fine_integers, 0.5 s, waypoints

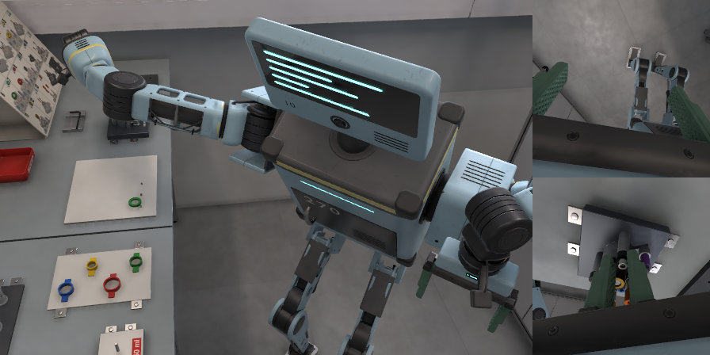R 58 -803 89, -14 15 -98, -37 -93 -9, 15. L 319 292 244, 0 0 -100, 0 -100 0, 110. Base. Camera 909 260 951, -65 -38 -66, -53 85 3
5784,-80277,8851,-29572,5485,2569,1460,31864,29170,24404,31413,-4,8,11000,0,0,0

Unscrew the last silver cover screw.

5330,-80562,8853,-23196,20530,3236,46,31867,29179,24397,31412,-4,6,11000,3,10,1
